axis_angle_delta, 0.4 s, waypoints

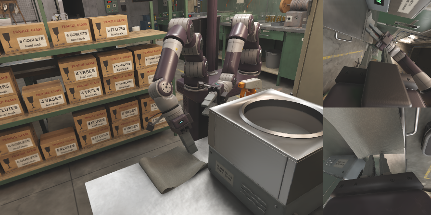R 461 -490 891, 44 23 -87, -89 20 -40, 17. L 366 -359 964, 46 -87 -18, 8 -16 98, 30. Camera 968 -829 1351, -81 38 -44, 46 89 -7

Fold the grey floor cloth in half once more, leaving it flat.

right position: -0.4 0.5 -1.4; rotation: 0.26 -0.14 0.96 1.5; gripper: 1.3
left position: 2.0 -2.0 -1.4; rotation: 0.76 0.53 0.37 7.2; gripper: 2.1
